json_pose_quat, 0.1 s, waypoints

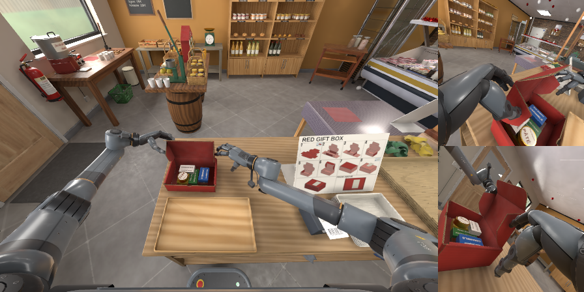R 574 -30 963, 38 48 -79, 48 63 61, 96, tips 17 -13 122, 28 98 126, 6 107 125, -18 107 121. L 628 245 1005, -28 -77 -58, -90 41 -11, 51, tips 16 -12 123, 27 -79 124, 6 -79 124, -16 -80 121. Base. Head 0 46. Camera 132 0 1522, 70 0 -72, 0 -100 0
{"right": {"position": [0.574, -0.030, 0.963], "rotation": [0.106, 0.302, 0.897, 0.305], "gripper": 0.096, "thumb": [0.017, -0.013, 0.122], "index": [0.028, 0.098, 0.126], "middle": [0.006, 0.107, 0.125], "ring": [-0.018, 0.107, 0.121]}, "left": {"position": [0.628, 0.245, 1.005], "rotation": [0.358, 0.459, -0.760, 0.289], "gripper": 0.051, "thumb": [0.016, -0.012, 0.123], "index": [0.027, -0.079, 0.124], "middle": [0.006, -0.079, 0.124], "ring": [-0.016, -0.080, 0.121]}, "base": [0.000, 0.000, 0.000], "head": [-0.001, 0.801]}

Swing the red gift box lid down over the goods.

{"right": {"position": [0.574, -0.030, 0.964], "rotation": [0.107, 0.306, 0.895, 0.306], "index": [0.028, 0.099, 0.125]}, "left": {"position": [0.628, 0.244, 1.005], "rotation": [0.357, 0.464, -0.756, 0.293], "gripper": 0.050, "thumb": [0.018, -0.014, 0.124], "index": [0.026, -0.079, 0.124]}, "head": [0.012, 0.800]}
